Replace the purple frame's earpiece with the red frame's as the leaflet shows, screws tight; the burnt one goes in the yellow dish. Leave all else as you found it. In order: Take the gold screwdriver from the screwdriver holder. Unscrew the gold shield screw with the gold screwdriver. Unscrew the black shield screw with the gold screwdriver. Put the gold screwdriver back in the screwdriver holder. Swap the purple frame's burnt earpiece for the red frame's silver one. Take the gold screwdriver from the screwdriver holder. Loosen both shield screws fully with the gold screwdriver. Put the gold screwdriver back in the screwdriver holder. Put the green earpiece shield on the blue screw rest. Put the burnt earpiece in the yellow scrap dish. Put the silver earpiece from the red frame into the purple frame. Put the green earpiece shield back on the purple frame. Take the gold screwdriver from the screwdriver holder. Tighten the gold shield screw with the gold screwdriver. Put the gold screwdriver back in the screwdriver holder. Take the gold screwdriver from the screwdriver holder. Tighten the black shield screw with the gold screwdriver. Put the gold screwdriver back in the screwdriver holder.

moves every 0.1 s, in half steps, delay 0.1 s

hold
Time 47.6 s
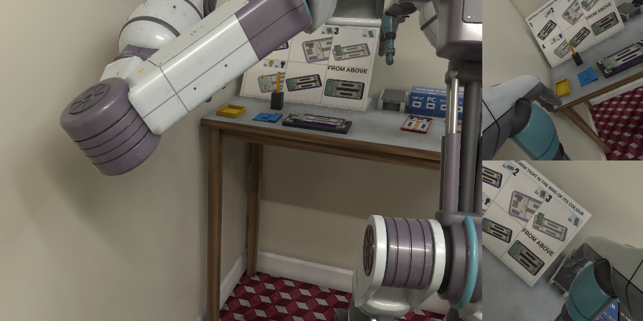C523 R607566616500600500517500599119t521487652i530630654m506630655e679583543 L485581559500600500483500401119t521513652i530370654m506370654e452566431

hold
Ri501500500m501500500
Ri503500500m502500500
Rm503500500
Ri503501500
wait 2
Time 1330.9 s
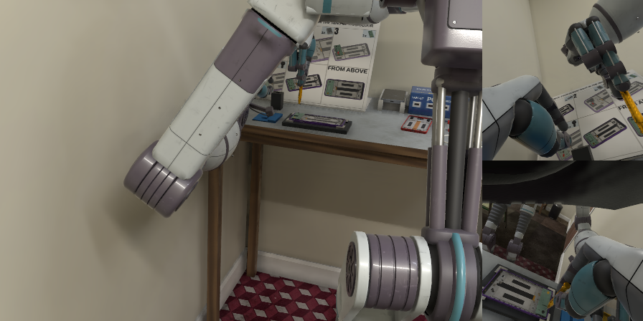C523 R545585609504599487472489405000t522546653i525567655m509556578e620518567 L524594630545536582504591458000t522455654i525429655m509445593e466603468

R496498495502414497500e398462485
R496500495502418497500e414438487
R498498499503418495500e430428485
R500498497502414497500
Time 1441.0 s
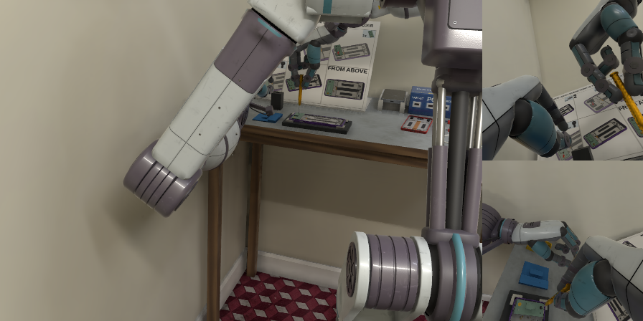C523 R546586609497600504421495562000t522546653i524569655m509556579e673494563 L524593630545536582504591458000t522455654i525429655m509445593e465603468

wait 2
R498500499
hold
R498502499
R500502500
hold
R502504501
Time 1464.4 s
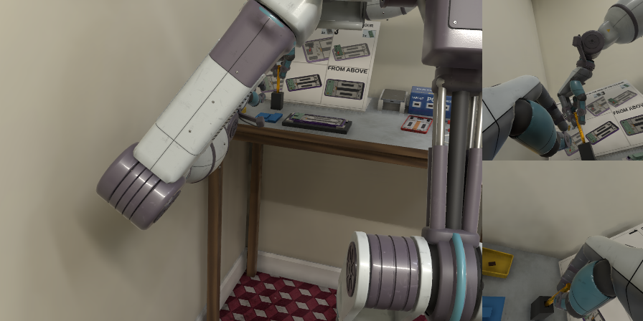C523 R532586640496600504431494572000t521546653i525569655m509556579e653506568 L517594606545536582504591458000t522455654i525429655m509445593e460596444

R501496498
R501500498
R500506500
R500508500
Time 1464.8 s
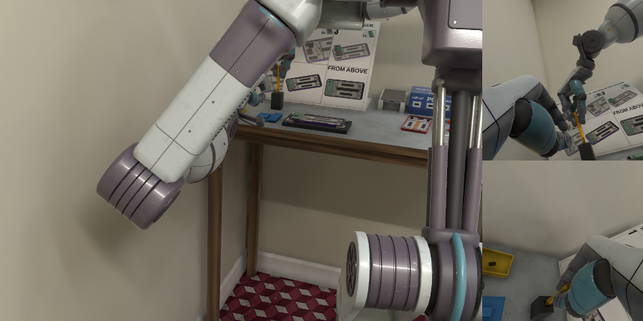C523 R532585639496600504431494572000t522546654i526569655m509556579e653506568 L517594606545536582504591458000t522455654i525429655m509445593e460596444

R500508500
hold
R500508500
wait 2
R500504500
R500500500
R500498503
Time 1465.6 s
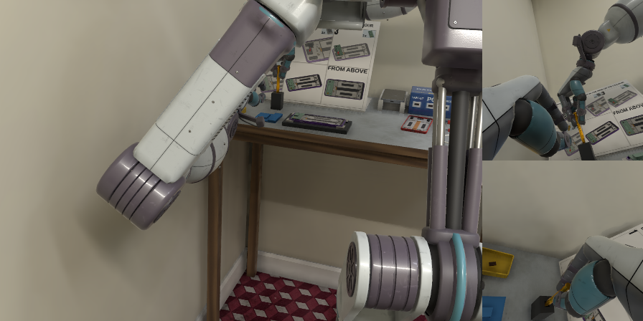C523 R532586639496600504431494572000t522546654i526569655m509556579e653506568 L517594606545536582504591458000t522455654i525429655m509445593e460596444

R499498504
hold
R500504500
R500506500
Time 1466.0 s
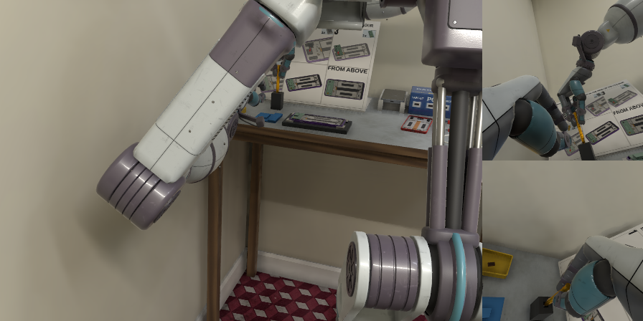C523 R532585640496600504431494572000t522546654i526569655m509556579e653506568 L517594606545536582504591458000t522455654i525429655m509445593e460596444

R500506500
R500504500
hold
hold
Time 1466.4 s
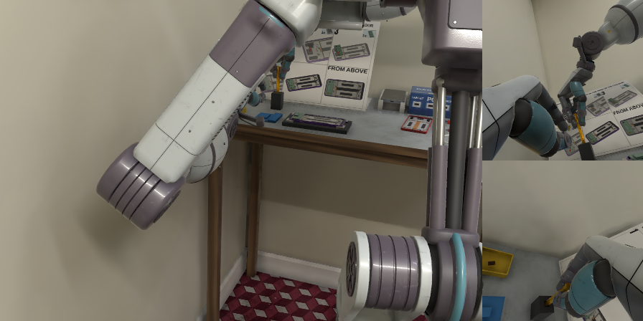C523 R532586640496600504431494572000t522546654i526569655m509556579e653507568 L517594606545536582504591458000t522455654i525429655m509445593e460596444

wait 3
R499504502
R499508502e497496500
R500510500
R501512498
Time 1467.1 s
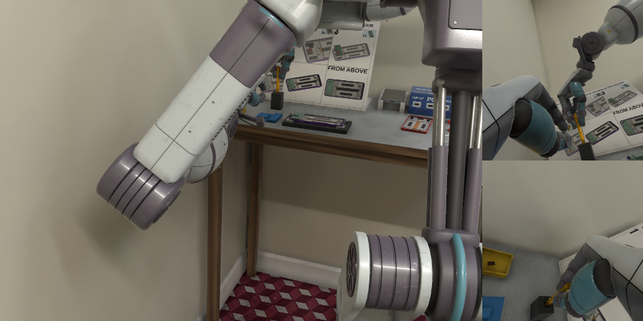C523 R532587640496600504431494572000t522546654i526569655m509556579e652506569 L517594606545536582504591458000t522455654i525429655m509445593e460596444

R501516498
R500518500
R500522500
hold
R502524501t501520493
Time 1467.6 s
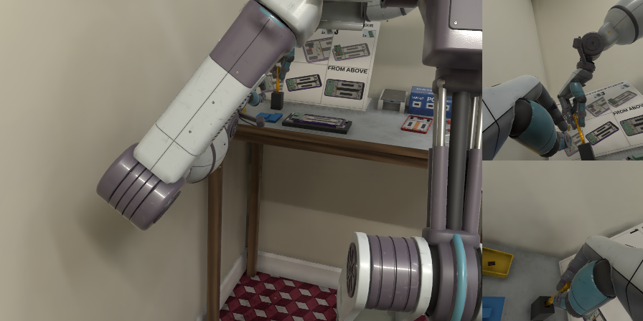C523 R532587640495600505431493572000t522546653i526569655m509556579e652507569 L517593606545536582504591458000t522455654i525429655m509445593e460596444

hold
R500508500500502500500
hold
hold
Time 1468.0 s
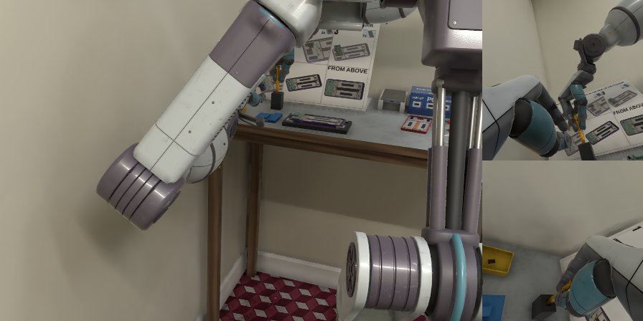C523 R532590640496600504432494573000t520548653i526568655m509556579e652508569 L517594606545536582504591458000t522455654i525429655m509445593e460597444

R500500500t503513496i501487495
Rt501504499i500496499
Rt501500500i500501500
Rt501500500
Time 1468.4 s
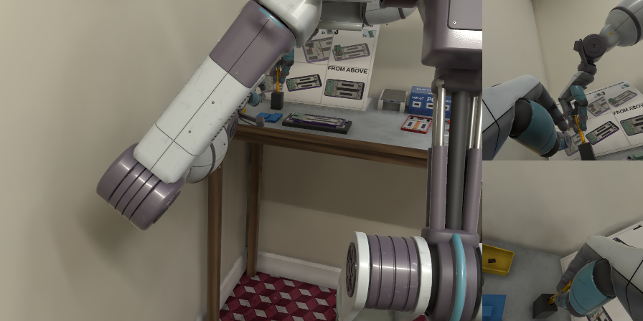C523 R532590640496600504432494573000t520548653i525568655m509556579e652508569 L517594606545536582504591458000t522455654i525429655m509445593e460597444

Rt500499500
Ri500500499
Rt500497500i500502500
Rt501493500i499508500m500499504
